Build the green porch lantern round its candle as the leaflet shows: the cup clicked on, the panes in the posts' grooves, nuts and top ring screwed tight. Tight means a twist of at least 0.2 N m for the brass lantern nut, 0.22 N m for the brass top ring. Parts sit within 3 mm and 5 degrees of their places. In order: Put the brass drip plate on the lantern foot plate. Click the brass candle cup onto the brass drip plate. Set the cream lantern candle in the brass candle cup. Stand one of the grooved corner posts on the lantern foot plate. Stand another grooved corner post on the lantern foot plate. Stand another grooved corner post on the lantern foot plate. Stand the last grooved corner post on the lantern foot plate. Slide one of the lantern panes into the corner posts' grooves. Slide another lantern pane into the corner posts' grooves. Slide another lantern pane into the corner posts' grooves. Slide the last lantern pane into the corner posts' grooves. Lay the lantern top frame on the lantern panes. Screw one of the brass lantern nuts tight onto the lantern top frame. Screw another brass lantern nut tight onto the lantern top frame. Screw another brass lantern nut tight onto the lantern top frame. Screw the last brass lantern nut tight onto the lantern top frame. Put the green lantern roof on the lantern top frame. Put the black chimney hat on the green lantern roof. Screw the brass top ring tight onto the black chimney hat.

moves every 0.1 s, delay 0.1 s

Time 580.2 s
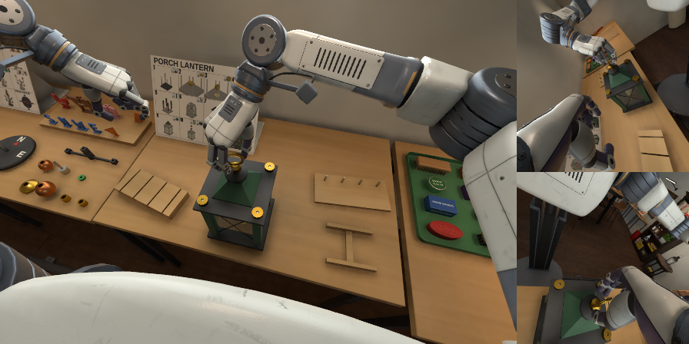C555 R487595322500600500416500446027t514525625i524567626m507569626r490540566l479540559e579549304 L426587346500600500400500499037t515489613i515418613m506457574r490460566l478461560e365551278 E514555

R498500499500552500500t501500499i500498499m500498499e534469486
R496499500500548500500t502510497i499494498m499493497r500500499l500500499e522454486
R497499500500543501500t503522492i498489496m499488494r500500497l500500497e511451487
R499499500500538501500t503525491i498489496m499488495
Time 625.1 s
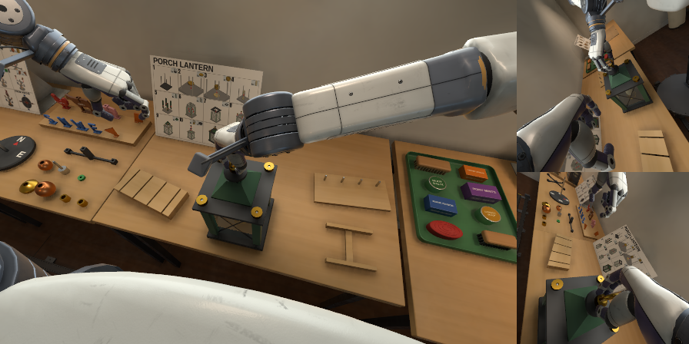C555 R486600323500600501443499582015t511533623i524561624m506565625r490543556l478542551e581531301 L426587346500600500400500499037t515489613i515418613m506457574r490460566l478461560e365551279 E514555

hold
Rt510518494i498493498m500489496
Rt501503499i500499499m500498499
Rt499499500i500502500m500502500
Rt500497500i500504500m500503500
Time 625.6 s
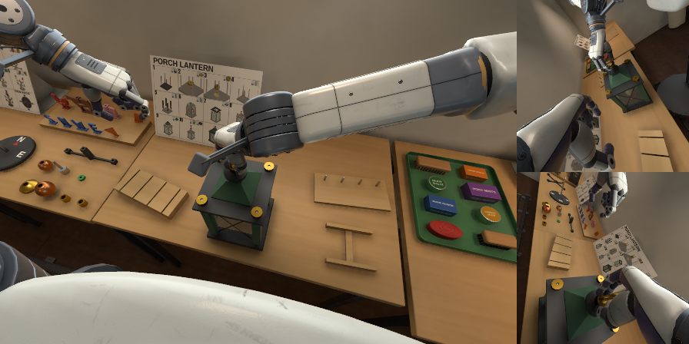C555 R486600323500600501443499582016t512532623i524561624m506566625r490543556l478542551e581531301 L426587346500600500400500499037t515489613i515418613m506457574r490460566l478461560e365551279 E514555

R500500500500501500500t501491500i500509501m500507500r500499501l500499501
Rt503484500i500516501m500513500r500500503l500500503
Rt503486501i499513501m500508500r500499504l500499504
Rt503492501i499506500r500497504l501497504
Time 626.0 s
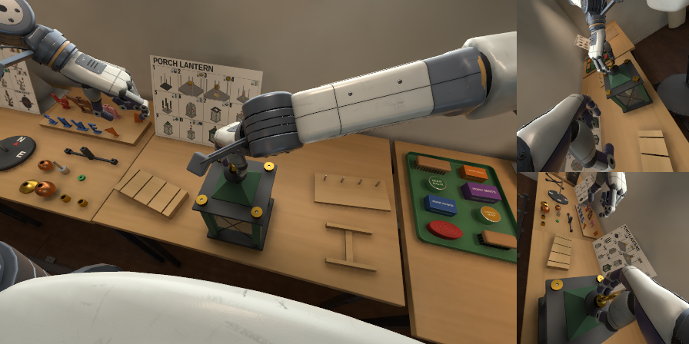C555 R486600323500600501444499583040t513520624i525574625m506576625r490542558l478541553e581531301 L426587346500600500400500499037t515489613i515418613m506457574r490460566l478461560e365551279 E514555

Rt502499501m501499500r500498506l501498504
Rt501501500i500499500l501499504
hold
Rr500500502
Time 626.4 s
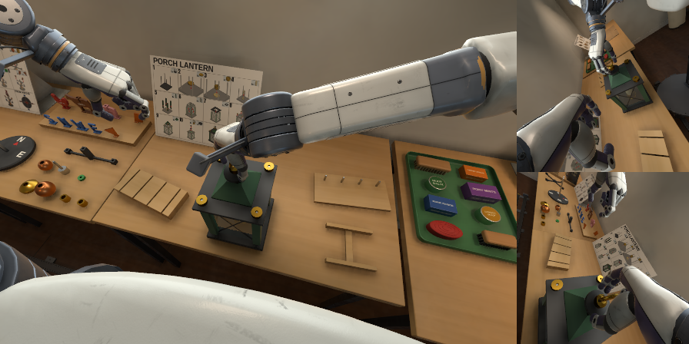C555 R486600323500600501444499583046t515516624i524577625m507577625r490540564l479539558e581531301 L426587346500600500400500499037t515489613i515418613m506457574r490460566l478461560e365551279 E514555

Rl500500501
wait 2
R500496500t500495500i500505500m500505500
R500490500
R501481500
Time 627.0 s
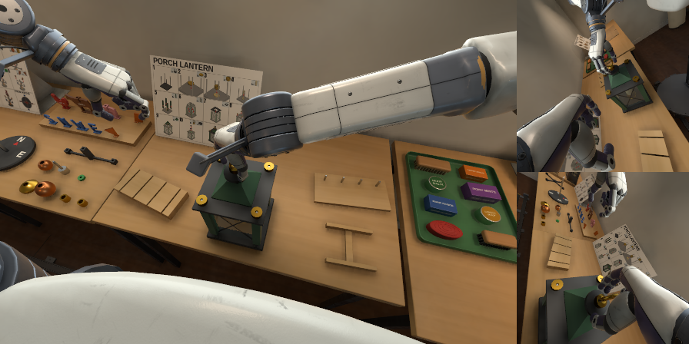C555 R486599322500600501444499583050t515514624i524579625m507579625r490540566l478539559e581530301 L426587346500600500400500499037t515489613i515418613m506457574r490460566l478461560e365551279 E514555

R500472500
R500463500e503476491
R502460498e505474489
R515467492
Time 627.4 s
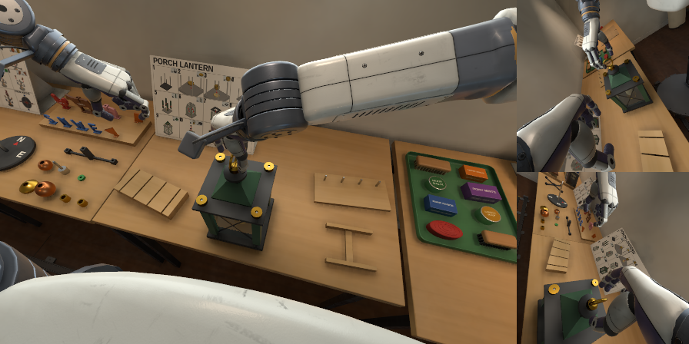C555 R486589322500600501444499583055t515512624i524582625m507582625r490540566l478539559e582524299 L426587346500600500400500499037t515489613i515418613m506457574r490460566l478461560e365551279 E514555

R530477484
R540482480
R542483479
R541484479e540494470
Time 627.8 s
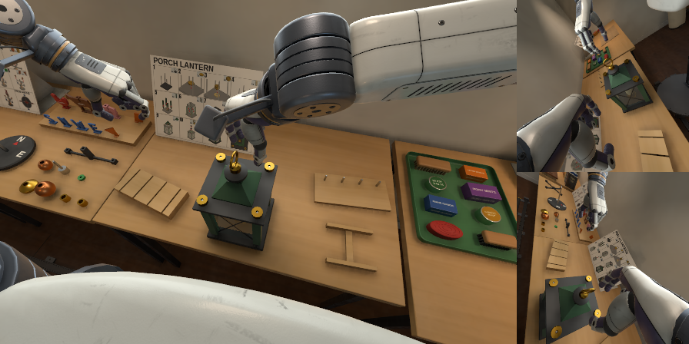C555 R498577316499600501444499583055t515512624i524582625m507582625r490540566l478539559e597518288 L426587346500600500400500499037t515489613i515418613m506457574r490460566l478461560e365551279 E514555

R538485480e537495469
R532486483e532497471
R526489486
R515494492
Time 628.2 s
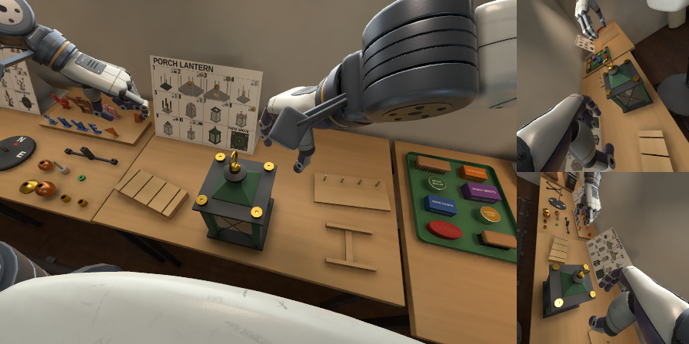C555 R513571308499600501444499583055t515512624i524582625m507582625r490540566l478539559e611517277 L426587346500600500400500499037t515489613i515418613m506457574r490460566l478461560e365551279 E514555

hold
hold
hold
hold
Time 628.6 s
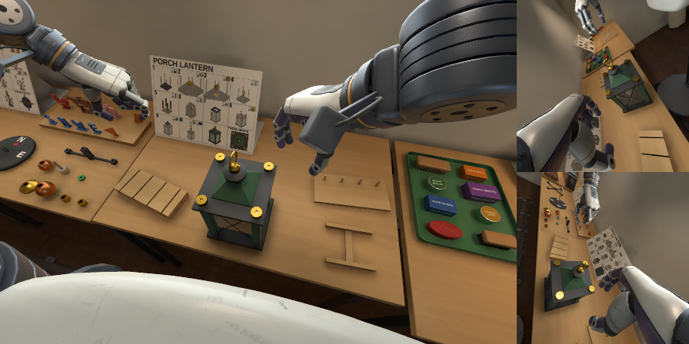C555 R515570307500600501444499583055t515512624i524582625m507582625r490540566l478539559e612517275 L426587346500600500400500499037t515489613i515418613m506457574r490460566l478461560e365551279 E514555

hold
hold
hold
hold
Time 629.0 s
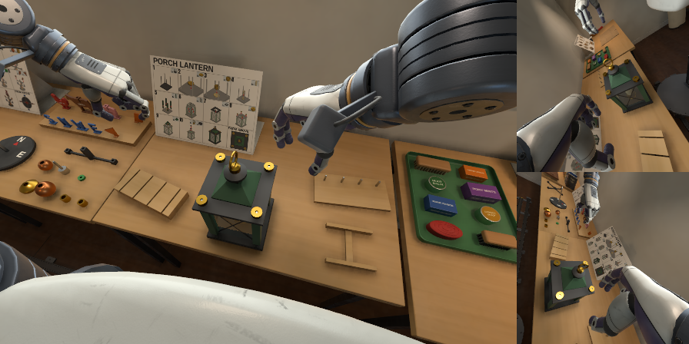C555 R515570307500600500444499583055t515512624i524582625m507582625r490540566l478539559e612517275 L426587346500600500400500499037t515489613i515418613m506457574r490460566l478461560e365551279 E514555

hold
hold
hold
hold
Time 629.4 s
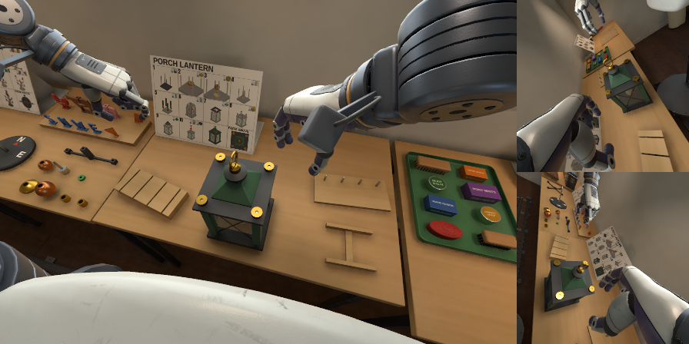C555 R515570307500600500444499583055t515512624i524582625m507582625r490540566l478539559e612517275 L426587346500600500400500499037t515489613i515418613m506457574r490460566l478461560e365551279 E514555

hold
hold
hold
hold
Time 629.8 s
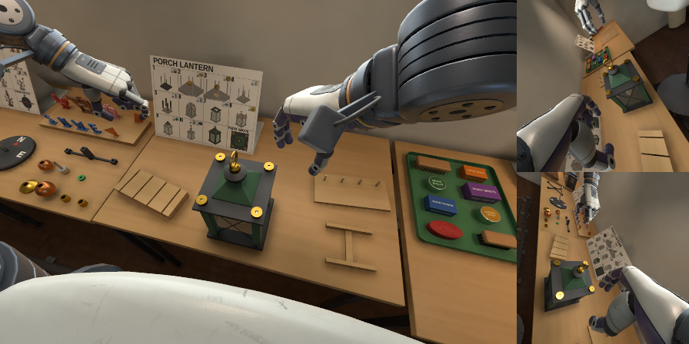C555 R515570307500600500444499583055t515512624i524582625m507582625r490540566l478539559e612517275 L426587346500600500400500499037t515489613i515418613m506457574r490460566l478461560e365551279 E514555

done
